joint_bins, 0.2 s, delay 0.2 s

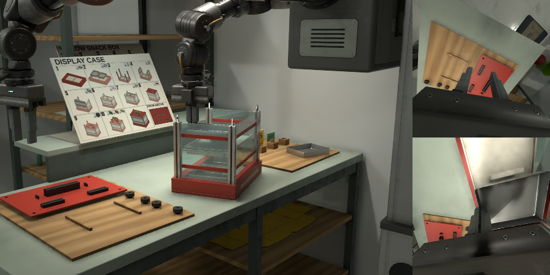R joints 92 -8 -116 75 -65 8 67, 517 22 179, 0 0 -100, -95 -30 0, 2. L joints 94 34 -125 46 -68 25 23, 633 482 216, 0 0 -100, 99 11 0, 40. Torso joints 913. Base. Camera -358 1064 454, 61 -76 -22, -78 -62 0

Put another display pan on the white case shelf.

128 126 122 126 133 130 129 0 129 128 128 129 127 128 128 93 126 128 128 128
